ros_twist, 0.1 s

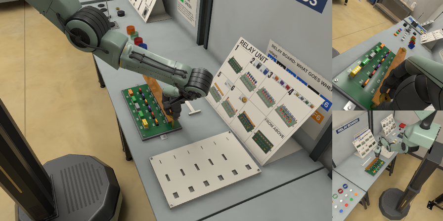R 534 -267 92, 0 0 -100, -1 100 0, 16, tips 19 37 149, 32 71 150, 8 73 150, -14 52 68. Base. Camera 227 -876 784, 30 64 -71, 91 -42 -1

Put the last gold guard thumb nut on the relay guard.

twist: {linear: {x: -0.003, y: 0.002, z: 0.008}, angular: {x: 0.00, y: 0.02, z: -1.12}}
gripper: {position: 0.001}
thumb: {thumb_x: 0.000, thumb_y: 0.000, thumb_z: 0.000}
index: {index_x: 0.000, index_y: 0.000, index_z: 0.000}
middle: {middle_x: 0.000, middle_y: 0.000, middle_z: 0.000}
ring: {ring_x: 0.000, ring_y: 0.000, ring_z: 0.000}
cmd_vel: {linear: {x: 0.000, y: 0.000}, angular: {z: 0.00}}
